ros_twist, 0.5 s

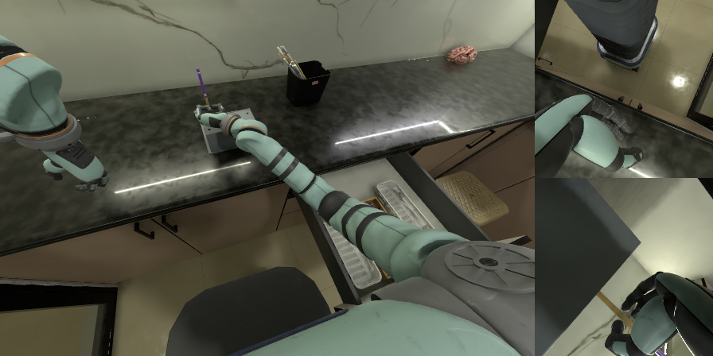R 676 0 328, 100 0 0, 0 100 0, 8, tips 14 24 90, 15 54 92, 6 37 62. L 430 269 377, 22 74 -63, 24 59 77, 21, tips 13 -23 104, 17 -56 106, 3 -56 105. Base. Camera 163 -22 682, 50 -19 -84, -28 -96 5

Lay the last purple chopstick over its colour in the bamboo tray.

right_twist: {linear: {x: 0.006, y: 0.001, z: 0.000}, angular: {x: 0.00, y: 0.00, z: 0.00}}
right_gripper: {position: 0.003}
right_thumb: {thumb_x: 0.001, thumb_y: 0.008, thumb_z: 0.000}
right_index: {index_x: 0.002, index_y: -0.009, index_z: 0.000}
right_middle: {middle_x: 0.000, middle_y: 0.000, middle_z: 0.000}
left_twist: {linear: {x: 0.000, y: 0.000, z: 0.000}, angular: {x: 0.00, y: 0.00, z: 0.00}}
left_gripper: {position: 0.021}
left_thumb: {thumb_x: 0.000, thumb_y: 0.000, thumb_z: 0.000}
left_index: {index_x: 0.000, index_y: 0.000, index_z: 0.000}
left_middle: {middle_x: 0.000, middle_y: 0.000, middle_z: 0.000}
cmd_vel: {linear: {x: 0.000, y: 0.000}, angular: {z: 0.000}}
